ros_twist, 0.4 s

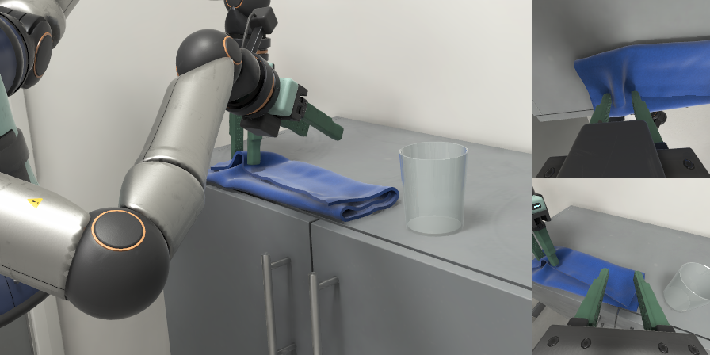R 457 184 913, 42 74 -52, 87 -50 -1, 40. L 336 352 838, -8 -9 -99, 69 -73 1, 32. Camera 529 -833 1165, -13 95 -29, 99 12 -7

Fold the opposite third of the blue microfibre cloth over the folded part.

right_twist: {linear: {x: 0.000, y: 0.000, z: 0.000}, angular: {x: 0.00, y: 0.00, z: 0.00}}
right_gripper: {position: 0.040}
left_twist: {linear: {x: -0.007, y: -0.001, z: 0.002}, angular: {x: 0.02, y: 0.00, z: 0.02}}
left_gripper: {position: 0.032}
